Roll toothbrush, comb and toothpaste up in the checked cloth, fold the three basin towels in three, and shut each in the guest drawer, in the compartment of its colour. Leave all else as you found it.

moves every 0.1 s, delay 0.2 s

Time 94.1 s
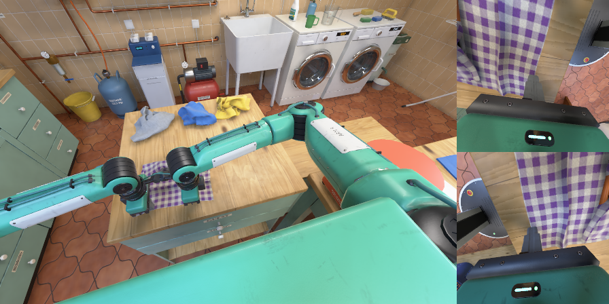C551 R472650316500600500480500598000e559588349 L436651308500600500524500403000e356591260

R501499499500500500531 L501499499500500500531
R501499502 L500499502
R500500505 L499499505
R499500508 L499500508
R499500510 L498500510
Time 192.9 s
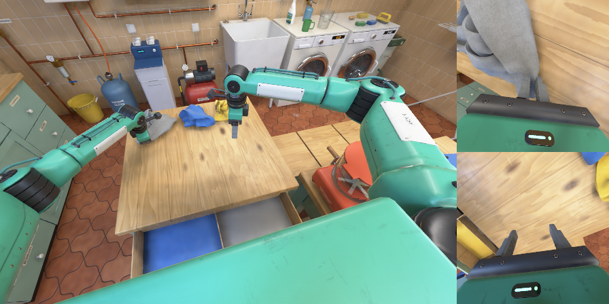C551 R509629380500600500506500600070e596570347 L402664398486595528543531415013e385594293

L500500499500500500494
L500498498500500500495
L501495497
L501489497
L501484496500501500500
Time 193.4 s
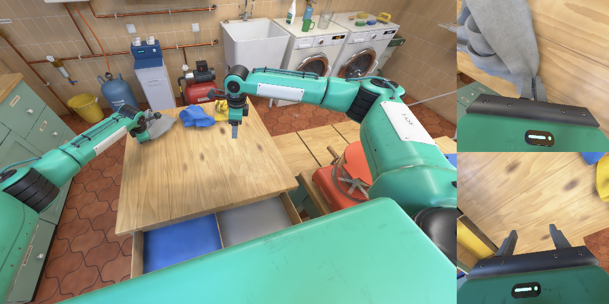C551 R509629380500600500506500600070e595570347 L402663398486595528543531415006e384594293

L502476494503502501500
L504469492506503502500
L504463490509504503500
L504460490510505504500
L504459490511505504500
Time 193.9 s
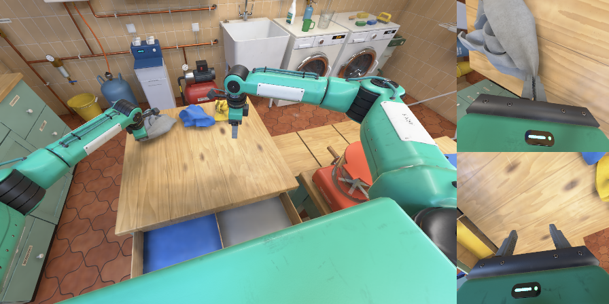C551 R509629380500600500506500600070e596570346 L403653395485594532540535415005e379591289

L505460491511505504500e483488487
L505460491511506504500e484486488
L506460491511506504500
L508462489510506504490
L510464488510507503500
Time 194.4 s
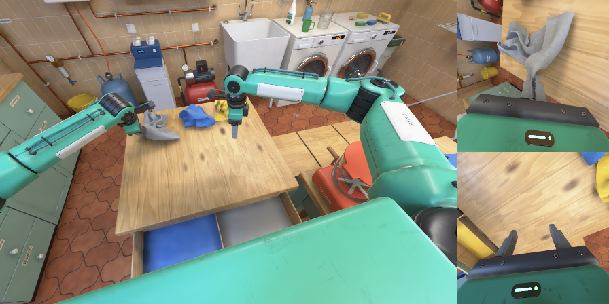C551 R509629380500600500506500600070e596570347 L405632390483584552528555421004e367585281

L515468487510510501500
L520472485511512499500
L522474484510513499500
L522475483510513499500
L523474483510514499500
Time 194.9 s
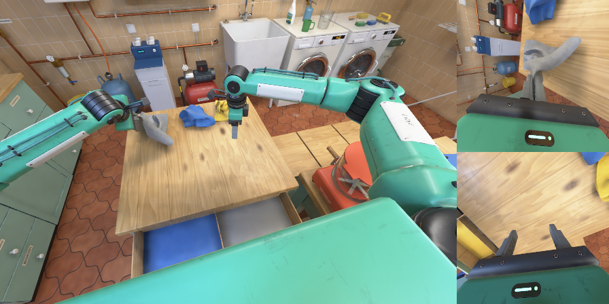C551 R509629380500600500506500600070e596570347 L412614384490572569514570430004e360581273

L523474483510514499500
L523474483510513499500
L523475482510513498500
L523474482510513499500e492493488
L523474483510513499500e493494489
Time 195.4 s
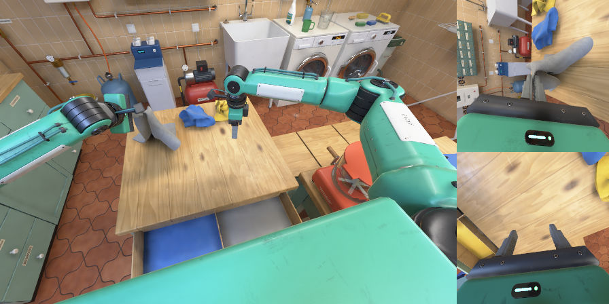C551 R509629380500600500506500600070e596570347 L424601375509558581500581442004e355580264

L523474483510514499500
L523474483510514499500
L523474482510513499500
L522475482509512499500
L519479485508511499500
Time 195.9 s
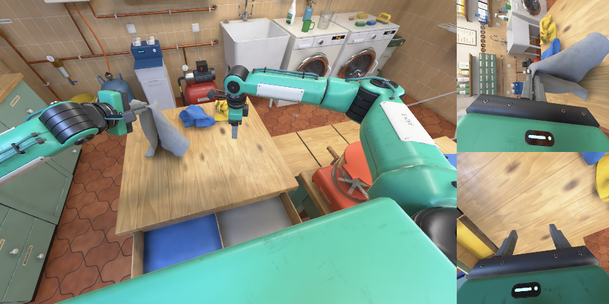C551 R509629380500600500506500600070e596570347 L437587366531542585489591459004e351577258

L514485489506508499500
L507492494503504499500
hold
hold
hold
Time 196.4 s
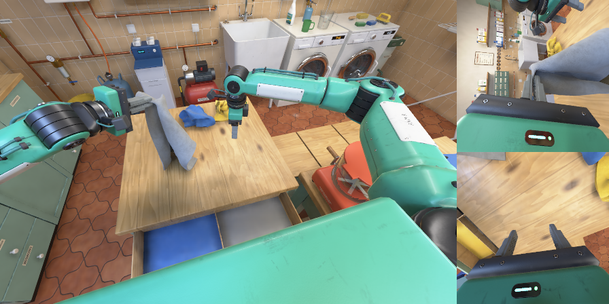C551 R509629381500600500506500600070e596570347 L445578360545532583485595472004e349575255

hold
hold
hold
hold
hold
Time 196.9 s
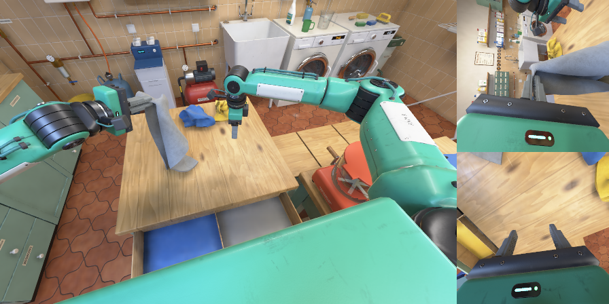C551 R509629380500600500506500600070e596570347 L445578360545532583485595472004e349575255

hold
hold
hold
hold
hold
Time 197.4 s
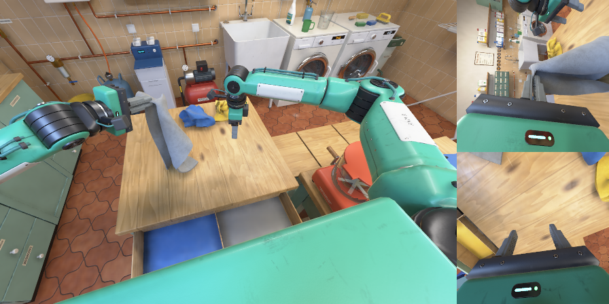C551 R509629380500600500506500600070e596570347 L445578360545532583485595472004e349575255

hold
hold
hold
hold
hold
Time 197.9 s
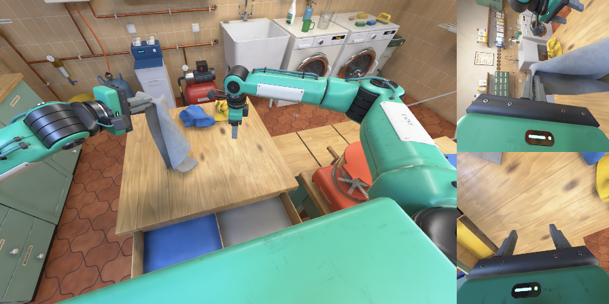C551 R509629380500600500506500600070e596570347 L445578360545532583485595472004e349575255

hold
hold
hold
hold
hold
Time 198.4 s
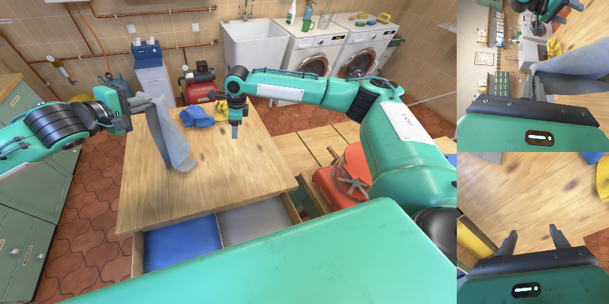C551 R509629380500600500506500600070e596570347 L445578360545532583485595472004e349575255

hold
hold
hold
hold
hold
